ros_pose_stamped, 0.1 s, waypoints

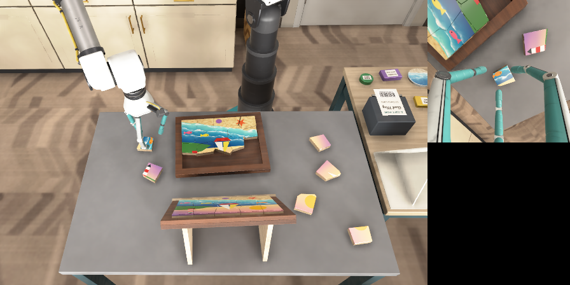R 130 -550 871, 0 0 -100, -10 -99 0, 60, tips 0 -37 200, 31 18 200, -32 18 199. Base. Camera 766 -687 1734, -48 29 -83, 53 85 -2
pose: {position: {x: 0.1296, y: -0.5497, z: 0.8705}, orientation: {x: -0.999, y: 0.052, z: -0.001, w: 0.002}}
gripper: {position: 0.0604}
thumb: {thumb_x: 0.0000, thumb_y: -0.0369, thumb_z: 0.1996}
index: {index_x: 0.0315, index_y: 0.0181, index_z: 0.2000}
middle: {middle_x: -0.0317, middle_y: 0.0184, middle_z: 0.1995}
base: {forward: 0.0000, left: 0.0000, turn_left: 0.000}

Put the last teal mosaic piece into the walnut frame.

pose: {position: {x: 0.1215, y: -0.5629, z: 0.8583}, orientation: {x: -0.998, y: 0.067, z: -0.002, w: -0.001}}
gripper: {position: 0.0606}
thumb: {thumb_x: 0.0000, thumb_y: -0.0371, thumb_z: 0.1997}
index: {index_x: 0.0318, index_y: 0.0182, index_z: 0.2000}
middle: {middle_x: -0.0320, middle_y: 0.0184, middle_z: 0.1995}
base: {forward: 0.0000, left: 0.0002, turn_left: 0.000}
